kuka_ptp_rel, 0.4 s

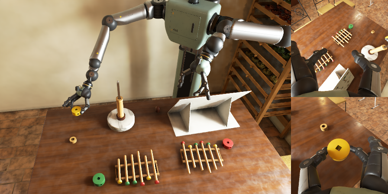R joints 84 36 -131 62 3 -10 -158, 823 -311 80, 80 15 -58, 22 -97 5, 51, tips 0 -37 144, 23 79 145, 0 31 146, -23 86 142. L joints 129 65 -109 127 -67 -17 -125, 593 279 402, 74 -7 -67, -9 -100 0, 66, tips 0 43 145, 23 -103 129, 0 -41 147, -23 -98 133. Torso joints 730. Base. Camera 1317 548 1036, -60 -42 -68, -59 81 2

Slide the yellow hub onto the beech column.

R: PTP_REL {A1 9.61, A2 3.25, A3 2.60, A4 14.29, A5 -11.00, A6 -9.47, A7 3.70}
R: GRIP(36.2)
L: PTP_REL {A1 -0.02, A2 -0.03, A3 -0.01, A4 -0.05, A5 0.03, A6 0.00, A7 -0.03}
L: GRIP(66.0)
